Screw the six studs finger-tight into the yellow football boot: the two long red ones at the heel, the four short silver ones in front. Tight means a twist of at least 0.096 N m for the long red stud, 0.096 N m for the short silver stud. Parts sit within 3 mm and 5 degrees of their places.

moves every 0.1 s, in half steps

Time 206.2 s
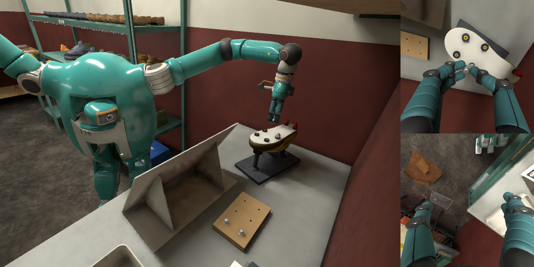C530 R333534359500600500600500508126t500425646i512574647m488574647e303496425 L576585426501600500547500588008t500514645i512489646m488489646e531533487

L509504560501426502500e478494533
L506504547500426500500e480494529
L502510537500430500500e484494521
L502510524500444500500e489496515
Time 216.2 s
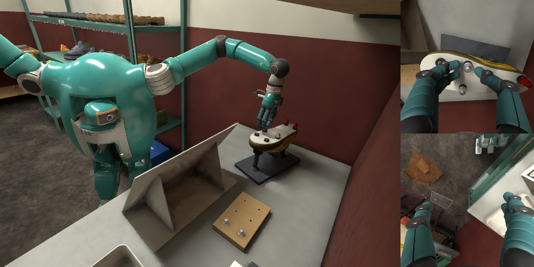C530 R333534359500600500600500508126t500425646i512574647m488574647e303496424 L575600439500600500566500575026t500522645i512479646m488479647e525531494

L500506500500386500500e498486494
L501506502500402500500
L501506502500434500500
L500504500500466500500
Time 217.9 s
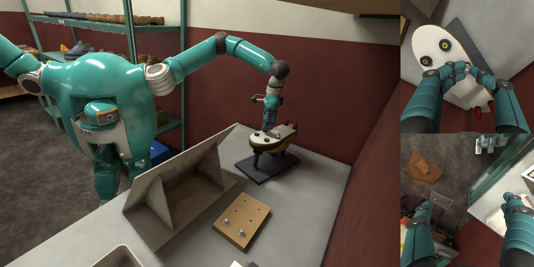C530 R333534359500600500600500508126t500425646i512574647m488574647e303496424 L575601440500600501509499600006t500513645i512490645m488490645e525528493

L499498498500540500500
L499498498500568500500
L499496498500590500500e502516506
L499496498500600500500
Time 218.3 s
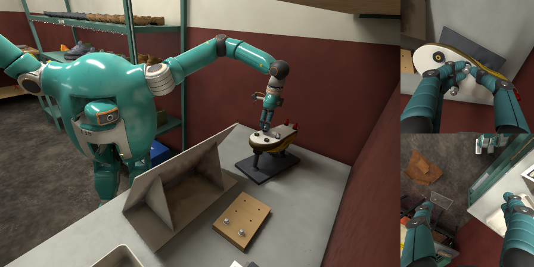C530 R333534359500600500600500508126t500425646i512574647m488574647e303496424 L575601440500600500561500580006t500513645i512489645m488491645e525530494

L497498500500602500500e502516506
L497498500501602502500
L497498500501602502500e505514503
L497498500500602500500
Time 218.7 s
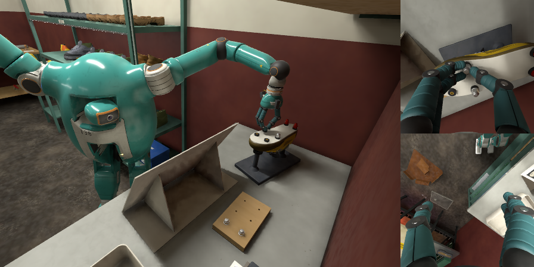C530 R333534359500600500600500508126t500425646i512574647m488574647e303496424 L575601439500600500599500514006t500513645i512489645m488491645e526533495

L498498501500602500500e502516506
L498498501500602500500
L498498501500602500500e501514504
L498498501502600499500
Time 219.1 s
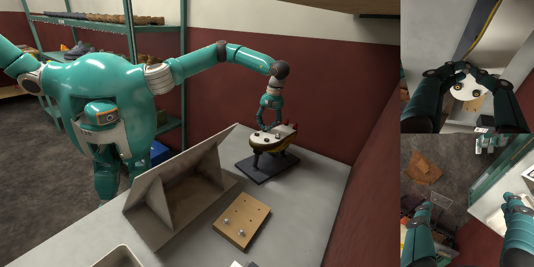C530 R333534359500600500600500508126t500425646i512574647m488574647e303496424 L575601439500600500580500440006t500513645i512489645m488491645e526537496

L500498503502600499500e501512502
L500498503500600500500
L500498503500602500500e501512504
L500498503500602500500
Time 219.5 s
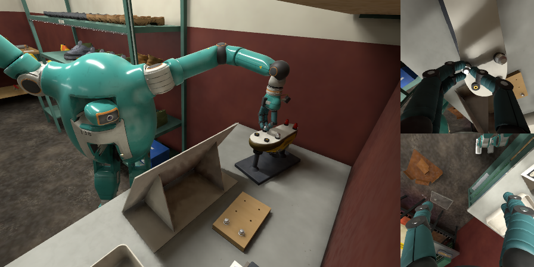C530 R333534359500600500600500508126t500425646i512574647m488574647e303496424 L575601439500600500516500401006t500513645i512489645m488491645e527539496

L501498502500600500500e503512503
L501498502500602500500
L503496500499600498500e501510502
L503498500499600498500
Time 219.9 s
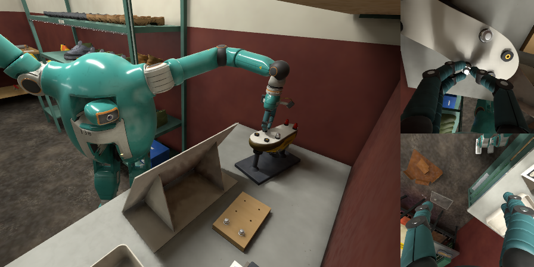C530 R333534359500600500600500508126t500425646i512574647m488574647e303496424 L575601439500600500442500418006t500513645i512489645m488491645e527541497

L503498500499602498500e501510502
L503498500500602500500
L504498499500600500500e502510499
L504498499499600498500
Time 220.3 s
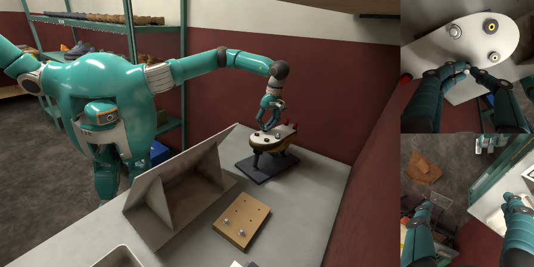C530 R333534359500600500600500508126t500425646i512574647m488574647e303496424 L575601440499600501404500473006t500513645i512489645m488491645e528543497

L503498497499602498500e501510502
L503498497500602500500
L503498497498594501500e503508500
L503498497498558501500
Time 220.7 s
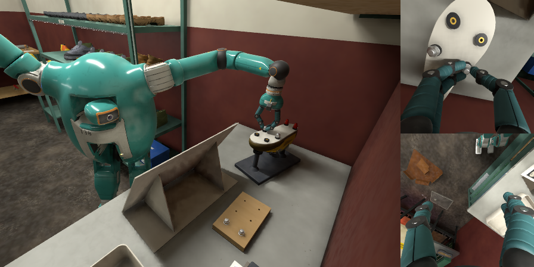C530 R333534359500600500600500508126t500425646i512574647m488574647e303496424 L575601440500600500414499551006t500513645i512489645m488491645e528545497

hold
L502498496
L502498496499500498500
hold
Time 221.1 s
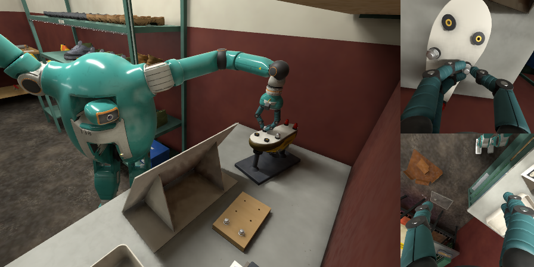C530 R333534359500600500600500508126t500425646i512574647m488574647e303496424 L575601440500600500416500554006t500513645i512489645m488491645e528545497

hold
L500500500500500500500
hold
Lt500480490i500515493m500514494
hold
Lt500483491i500513494m500512495
L500500497500496500500t500492497i500506498m500505498
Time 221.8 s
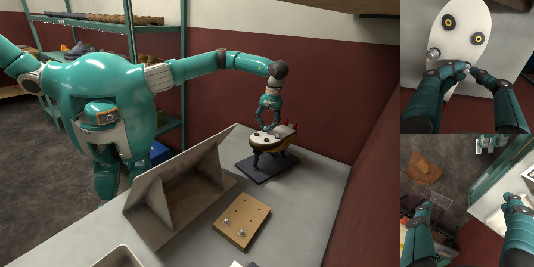C530 R333534359500600500600500508126t500425646i512574647m488574647e303496424 L575601440500600500416500554006t500513645i512489645m488491645e527545498

L502498496500490500500t500501500i500499500m500499500
L503498497498472501500t500502500i500498500m500498500
L502500499498448501500t500502500i500497500m500497500
L502500499500422500500t500502499i500496500m500496500e502498499
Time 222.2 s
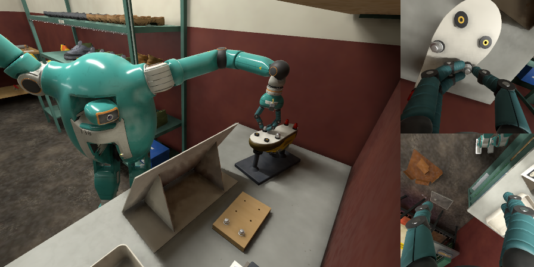C530 R333534359500600500600500508126t500425646i512574647m488574647e303496424 L575601440500600500406500534011t500517646i512488646m488489646e528544497

L500500497500400500500t500505499i500493500m500492500
L500500500500388500500t500506500i500493501m500492501e499492498
L498500501500386500500t500504501m500493501
L498500501500386500500i500497501e497492500
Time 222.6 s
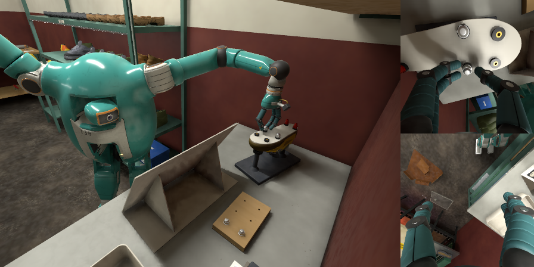C530 R333534359500600500600500508126t500425646i512574647m488574647e303496424 L575601439500600500416500446025t500522645i512480646m488481646e527542497

L498498501500384500500
L500498500500386500500i500499500e499492498
L502500499500386500500i500499500m500499500
L502500499500386500500e499492498
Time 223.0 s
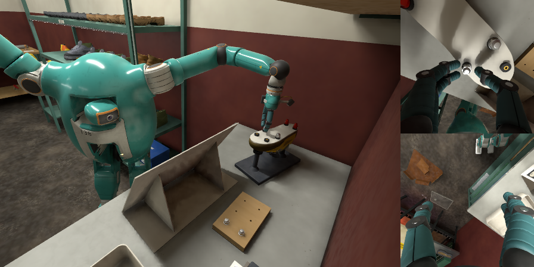C530 R333534359500600500600500508126t500425646i512574647m488574647e303496424 L575601439500600500488500401026t500522646i512479647m488479646e527540496

L500500500500386500500
L498500501500386500500e499490498
L498502501500386500500
L500500500500384500500e499488498
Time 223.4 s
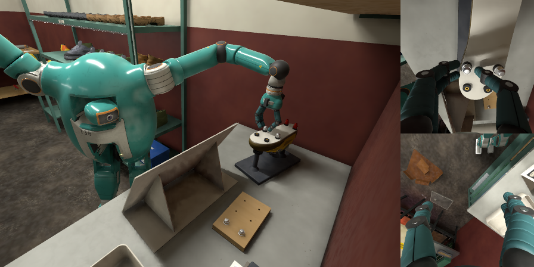C530 R333534359500600500600500508126t500425646i512574647m488574647e303496424 L575601439500600500568500427026t500522646i512479647m488479646e526537496

L500500500500384500500
L500500500500386500500e499488496
L500500500500386500500
L500498500500386500500e499488496
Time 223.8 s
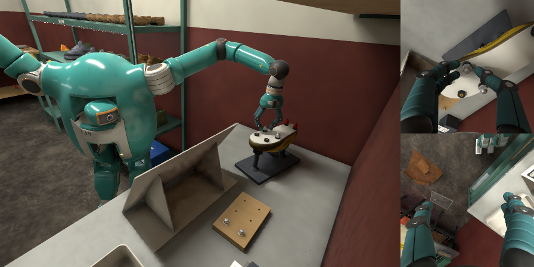C530 R333534359500600500600500508126t500425646i512574647m488574647e303496424 L575601439500600500600500495026t500522646i512479647m488479646e526534495

L500500500500386500500
L500502500500384500500e498486494
L500502500500384500500
L502500499500386500500e498486494
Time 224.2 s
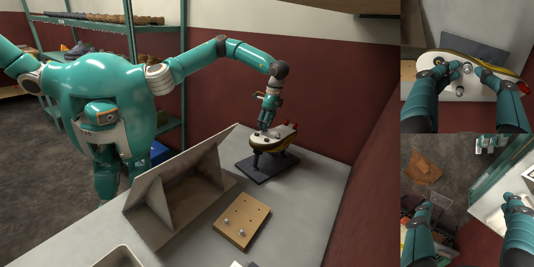C530 R333534359500600500600500508126t500425646i512574647m488574647e303496424 L575601439500600500567500574026t500522646i512479647m488479646e525531494

L500498500500390500500
L501500502500412500500
L498502501500444500500e499496498
L500500500500472500500
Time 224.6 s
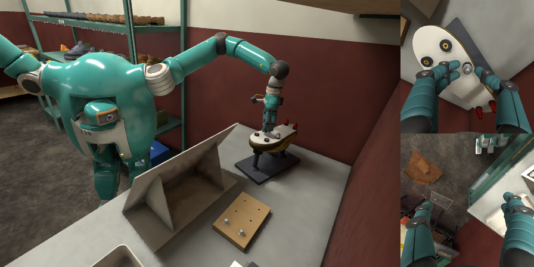C530 R333534359500600500600500508126t500425646i512574647m488574647e303496424 L575601439500600500506500600026t500522646i512479647m488479646e525528493

hold
hold
L498500501t500497500i500502500m500502500
L497498500t500494500i500511500m500511500
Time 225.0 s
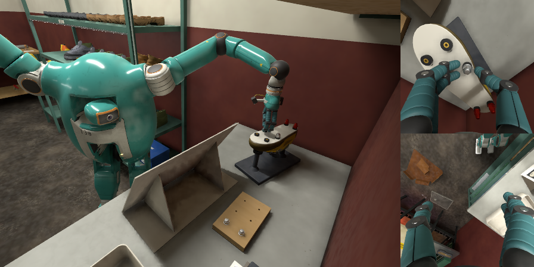C530 R333534359500600500600500508126t500425646i512574647m488574647e303496424 L575601440500600500504500600024t500521646i512480647m488480646e525528493

hold
L498500501500502500500t500494500i500505500m500505500
L501500502500520500500t500494500i500504500m500504500
L502498499500542500500t500494498i500503499m500503499
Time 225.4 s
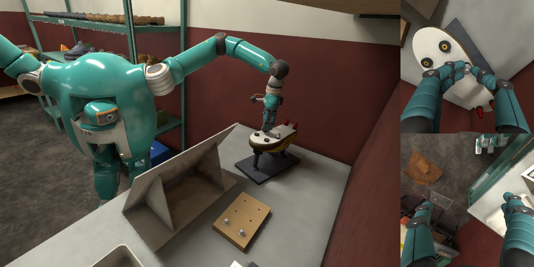C530 R333534359500600500600500508126t500425646i512574647m488574647e303496424 L575601440500600501515499599010t500515646i512488647m488488647e525528493

L500498497500568500500t500488494i500510496m500509496e504512505
L500498497498590501500t500487493i500510495m500510495
L500498497498598501500t500486493i500509496m500510496
L500498497500602500500t500484493i500508497m500511496e504516505
